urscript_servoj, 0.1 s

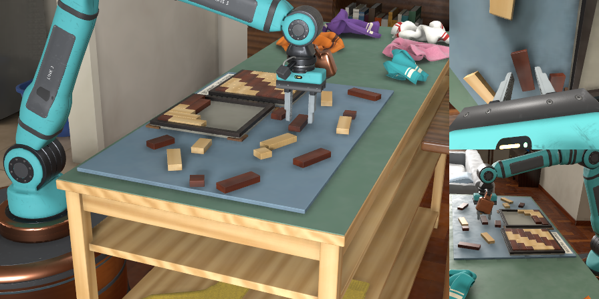R joints 8 18 88 0 73 -86, 825 -112 31, 0 0 -100, -98 21 0, 45. Camera 938 -1744 612, -17 91 -38, 98 18 -1
servoj([0.1455, 0.3198, 1.5361, 0.0004, 1.2798, -1.5091])
rq_move(152)

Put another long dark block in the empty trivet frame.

rq_move(244)
